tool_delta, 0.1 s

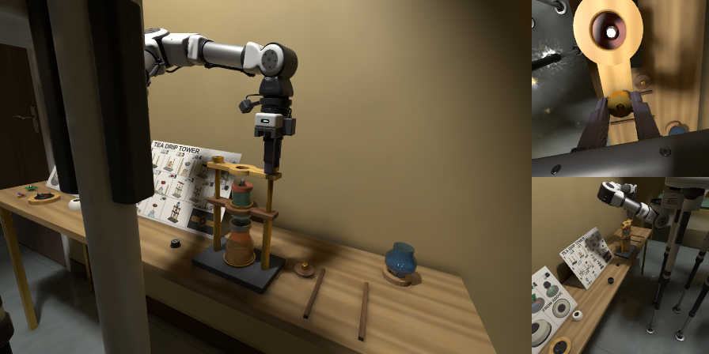R 23 136 561, 1 100 0, 38 -1 93, 27. Base. Camera 432, 2 28 96, 100 -6 0

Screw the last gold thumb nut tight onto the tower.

R500500500500500516494 B500500500
